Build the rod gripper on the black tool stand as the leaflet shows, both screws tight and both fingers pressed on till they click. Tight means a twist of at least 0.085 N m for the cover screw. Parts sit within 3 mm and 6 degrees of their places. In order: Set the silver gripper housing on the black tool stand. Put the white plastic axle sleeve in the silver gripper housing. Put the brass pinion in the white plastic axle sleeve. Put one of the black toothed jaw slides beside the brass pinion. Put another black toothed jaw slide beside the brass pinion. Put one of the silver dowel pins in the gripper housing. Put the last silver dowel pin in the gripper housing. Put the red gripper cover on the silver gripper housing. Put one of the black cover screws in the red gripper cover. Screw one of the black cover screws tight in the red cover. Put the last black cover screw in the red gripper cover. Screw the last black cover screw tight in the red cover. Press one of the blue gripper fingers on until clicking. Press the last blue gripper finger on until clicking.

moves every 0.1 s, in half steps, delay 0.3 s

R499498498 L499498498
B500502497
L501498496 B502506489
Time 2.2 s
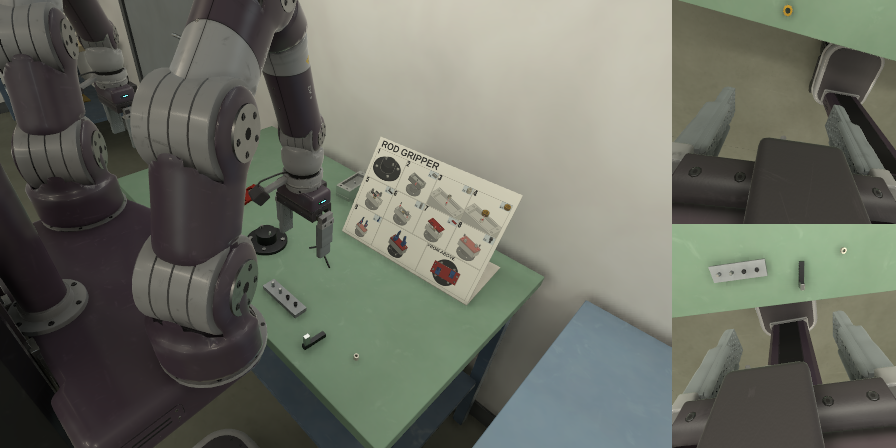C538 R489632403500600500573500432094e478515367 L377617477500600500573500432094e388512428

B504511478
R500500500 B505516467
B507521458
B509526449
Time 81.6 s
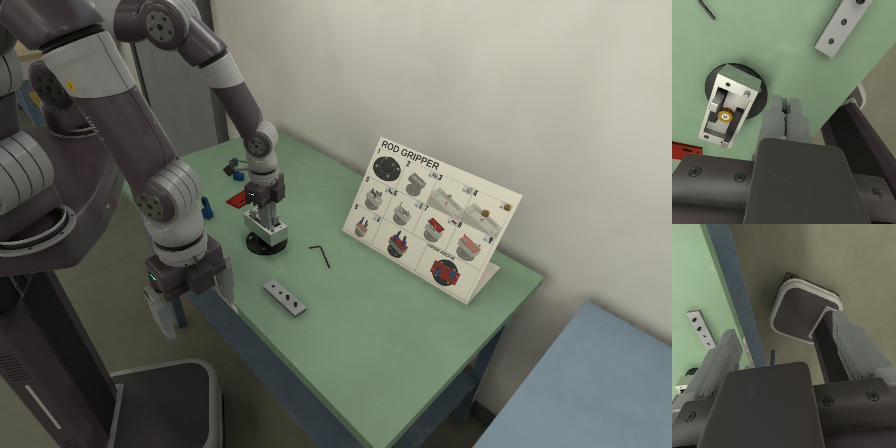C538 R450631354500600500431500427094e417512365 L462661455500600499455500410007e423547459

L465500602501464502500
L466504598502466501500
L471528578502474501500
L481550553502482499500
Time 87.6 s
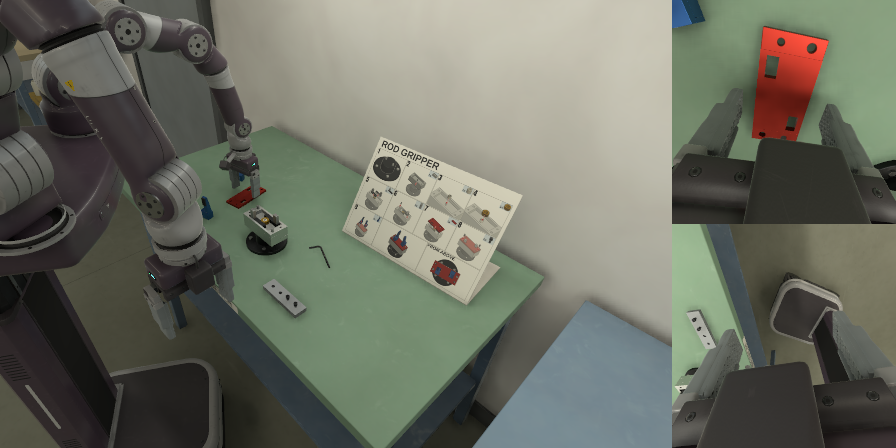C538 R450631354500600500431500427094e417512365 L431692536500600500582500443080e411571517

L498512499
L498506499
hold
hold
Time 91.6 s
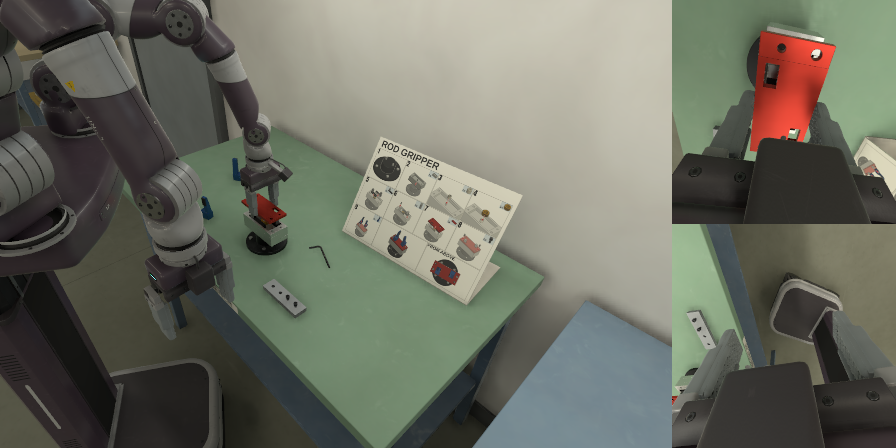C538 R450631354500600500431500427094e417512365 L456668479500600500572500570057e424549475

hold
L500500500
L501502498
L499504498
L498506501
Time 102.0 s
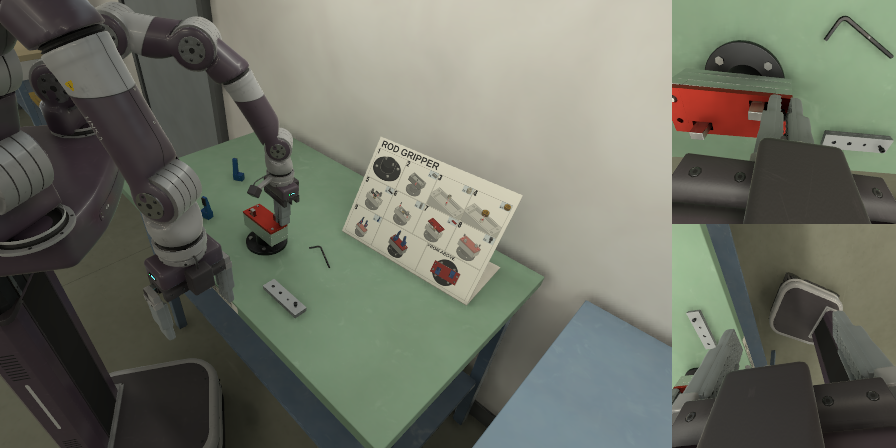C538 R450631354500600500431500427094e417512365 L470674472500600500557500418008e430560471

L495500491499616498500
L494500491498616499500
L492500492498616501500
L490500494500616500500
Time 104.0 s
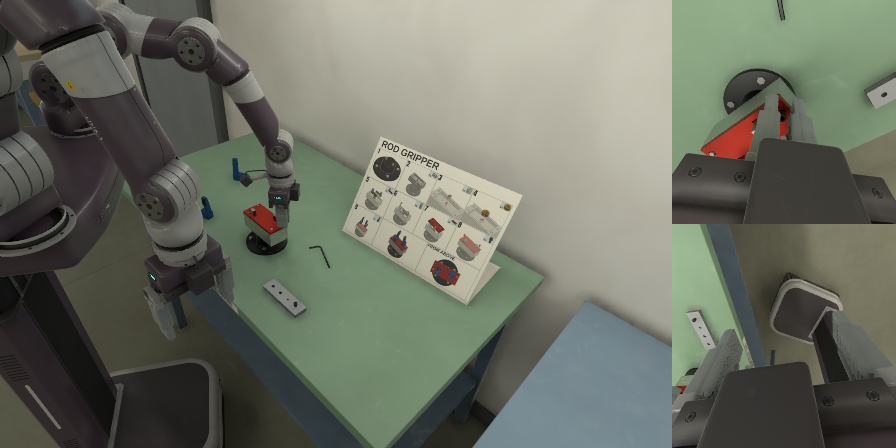C538 R450631354500600500431500427094e417512365 L470674471500600500502500400013e430560470

L501500496499570498487
L502500491499610498500
L498498492500618500500
L495498491500618500500
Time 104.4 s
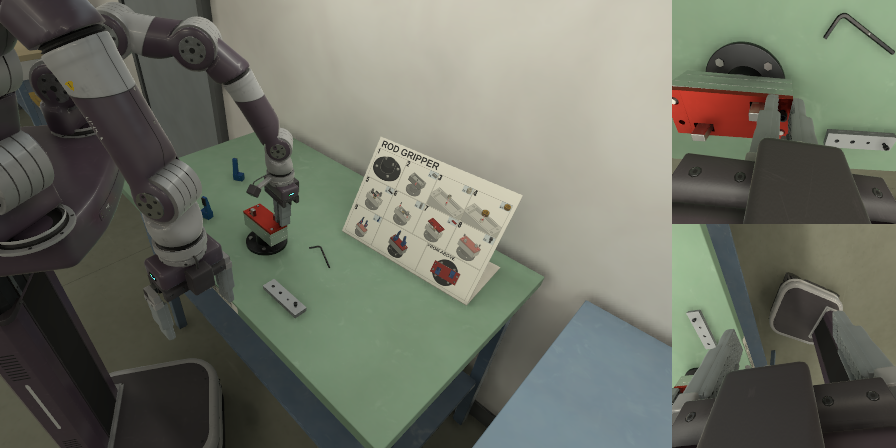C538 R450631354500600500431500427094e417512365 L469674473499600500561500421013e430560471

L495498491500616500500
L492498492500616500500
L490498494500616500500
L491498496500616500500
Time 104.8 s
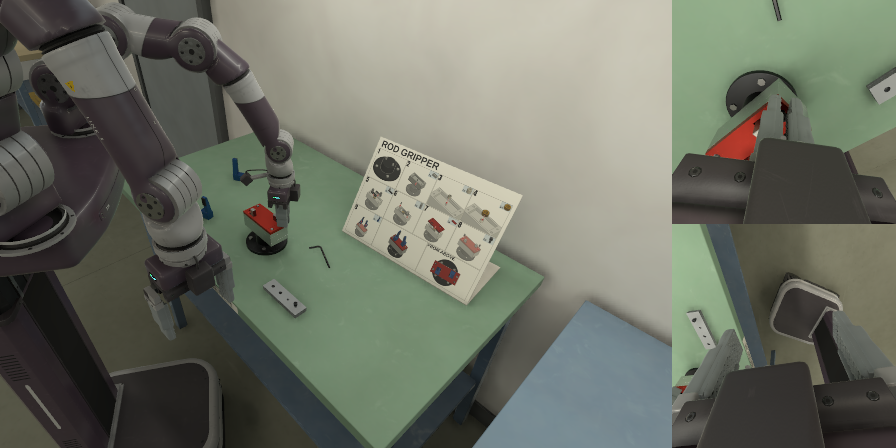C538 R450631354500600500431500427094e417512365 L470674470500600500474500403008e430560469

L489498497500616500500
L487498499500616500500
L488498501498608501500
L492498502500568500500
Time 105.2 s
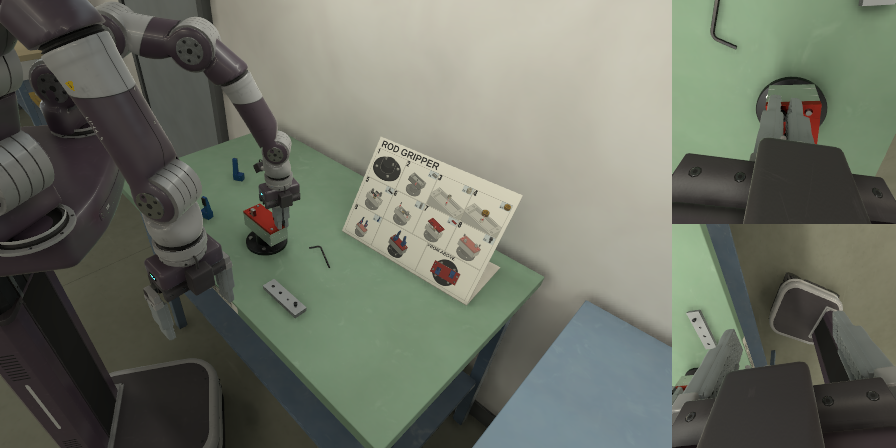C538 R450631354500600500431500427094e417512365 L469674469500600500409500459008e430559468

L494498502500524500500
hold
hold
L500498500500450500510
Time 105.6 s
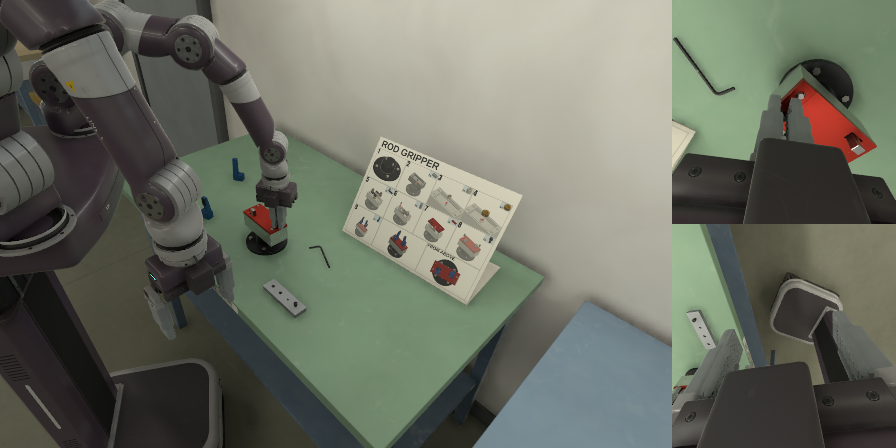C538 R450631354500600500431500427094e417512365 L467674469500600500404500530008e429558468

L504498501500402500505
L507496502500384500500
L509498504500382500500
L507500504500384500500
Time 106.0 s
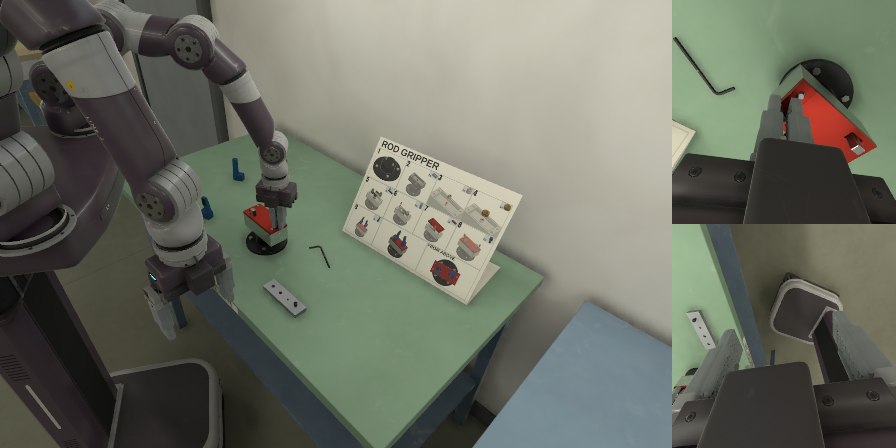C538 R450631354500600500431500427094e417512365 L467674469500600500401500517017e429558468

L506500507500384500500
L502498508500384500500
L501496510500384500500
L501496510500384500500
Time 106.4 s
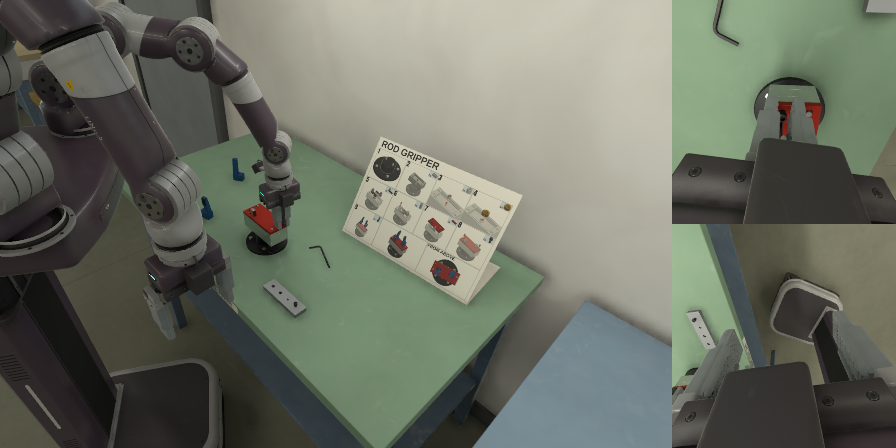C538 R450631354500600500431500427094e417512365 L469674469500600500424500435013e430559469

L498498509500382500500
L496500509500384500500
L496498507500400500500
L499498502499482498500
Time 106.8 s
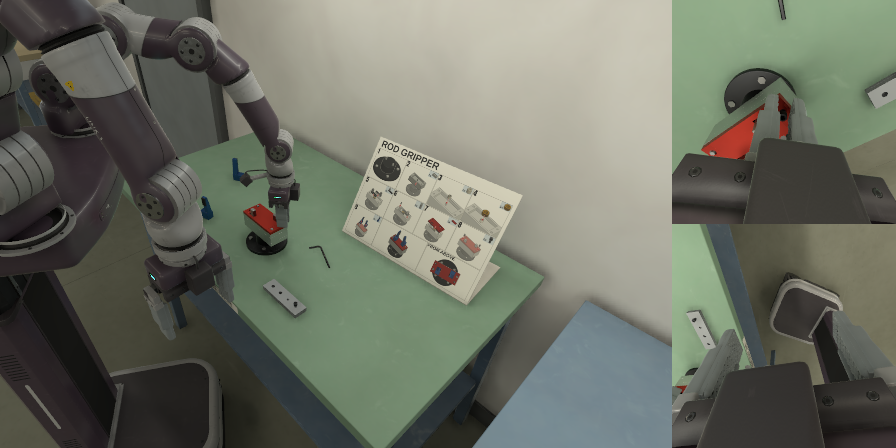C538 R450631354500600500431500427094e417512365 L470674471500600500502500400013e430560470

L501498496499568498487
L500498492500608500500
L498498492500618500500
L495498491500618500500
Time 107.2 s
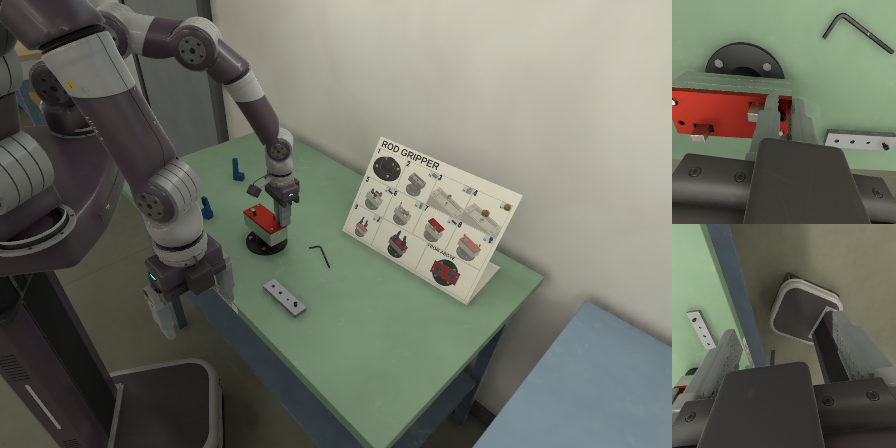C538 R450631354500600500431500427094e417512365 L470674472500600500556500417013e430560471

L494498491500616500500
L492498494500616500500
L490498494500618500500
L489498497500616500500
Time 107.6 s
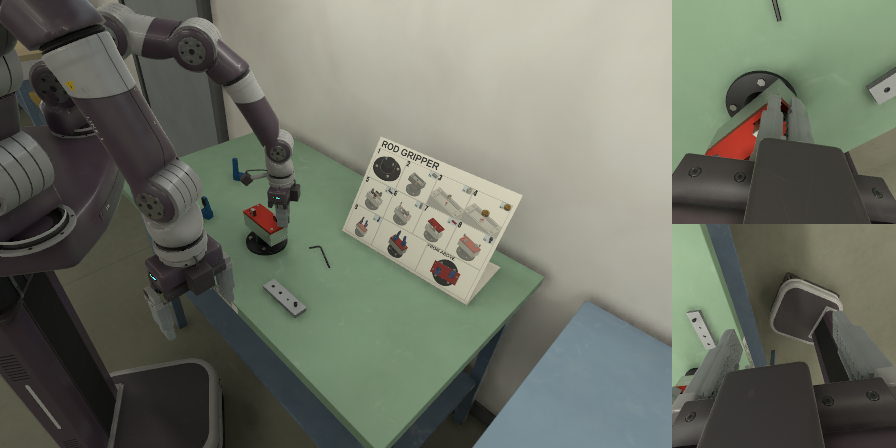C538 R450631354500600500431500427094e417512365 L470674470500600500474500403009e430560469

L489498499500616500500
L487498499500616500500
L488498501500600500500
L496498501500520500500
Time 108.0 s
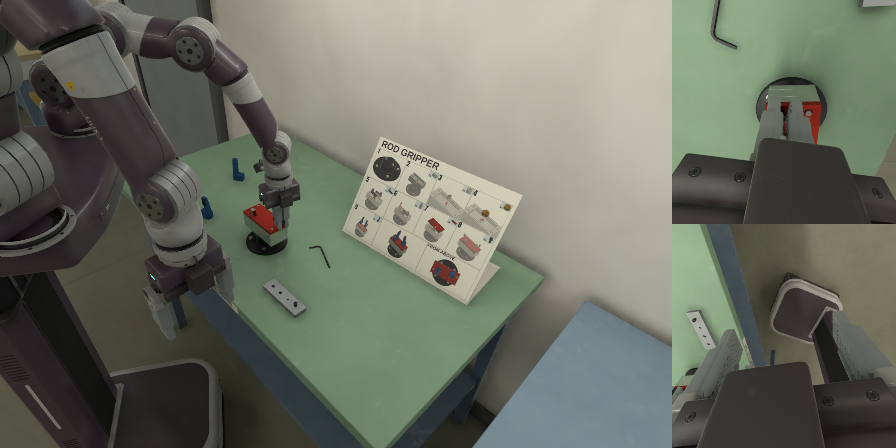C538 R450631354500600500431500427094e417512365 L469674469500600500409500458009e430559468

L502498501500432500510
L507498502500390500504
L507498504500382500500
L506498507500382500500
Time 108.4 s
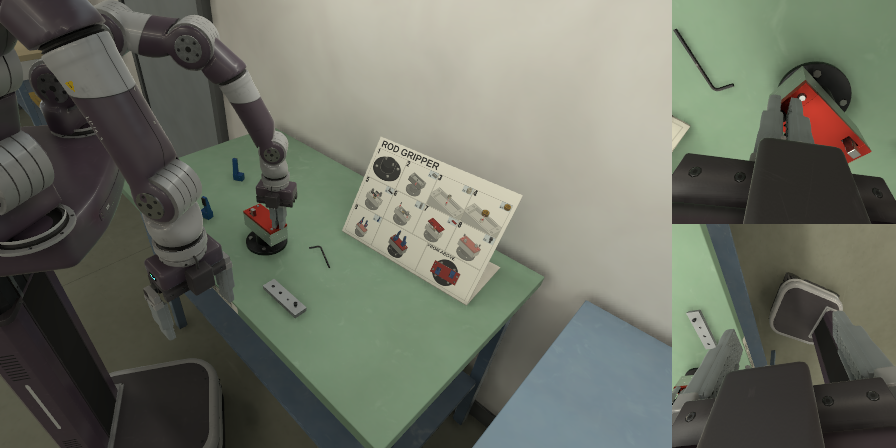C538 R450631354500600500431500427094e417512365 L467674469500600500401500515009e429558468

L504500507500384500500
L504498507500384500500
L503498510500384500500
L501498510500384500500
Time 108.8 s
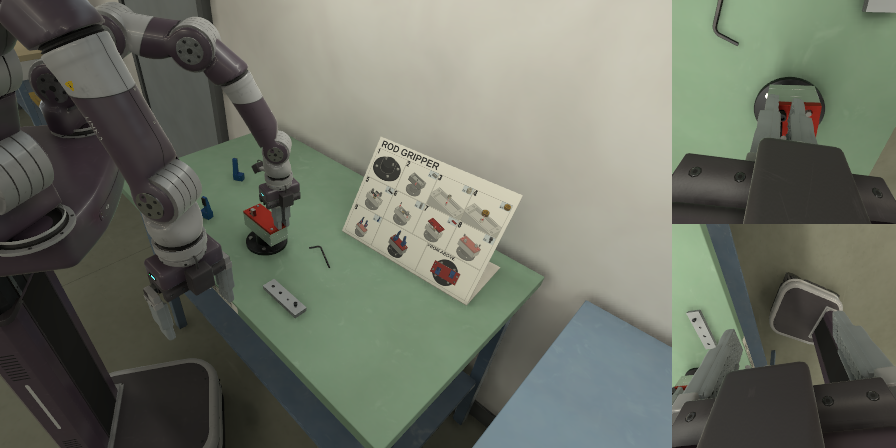C538 R450631354500600500431500427094e417512365 L469674469500600501424500435013e430559469

L498498509500384500500
L496498509499384498500
L494498508499400498500
L496498501500482500500
